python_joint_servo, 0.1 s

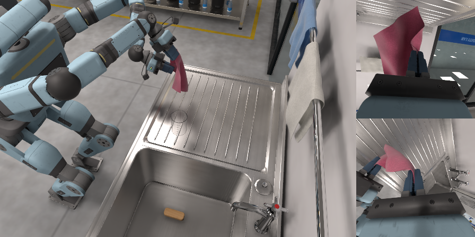R joints 112 -10 -93 64 -105 82 5, 667 190 1177, 63 1 -78, 74 -33 59, 2. L joints 112 48 -119 123 24 -71 100, 634 246 1053, 93 9 -37, -8 100 3, 2. Torso joints 217. Camera 945 -662 1831, -19 62 -76, 96 29 0
right.servo_j([1.949, -0.175, -1.629, 1.118, -1.832, 1.424, 0.082])
right.gripper.move(0.002)
left.servo_j([1.961, 0.829, -2.070, 2.143, 0.419, -1.239, 1.747])
left.gripper.move(0.002)
torso.move(0.217)

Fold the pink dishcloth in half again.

right.servo_j([1.934, -0.209, -1.635, 1.107, -1.861, 1.414, 0.217])
right.gripper.move(0.000)
left.servo_j([2.032, 0.981, -2.108, 2.144, 0.512, -1.014, 1.544])
left.gripper.move(0.000)
